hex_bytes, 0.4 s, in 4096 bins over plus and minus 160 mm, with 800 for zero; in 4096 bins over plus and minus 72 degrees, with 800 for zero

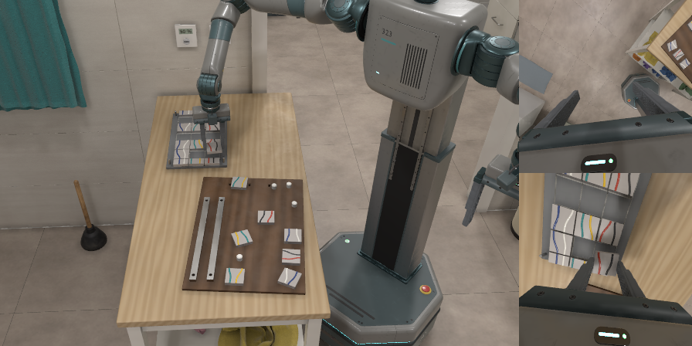R -173 1192 1557, 0 100 0, 99 0 17, 54. L 482 785 724, 0 100 0, -73 0 68, 128. Base. Camera 1262, 0 65 76, 100 0 0

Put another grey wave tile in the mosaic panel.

8297D78AC7F87FE84FA36804801802800800800000800800800
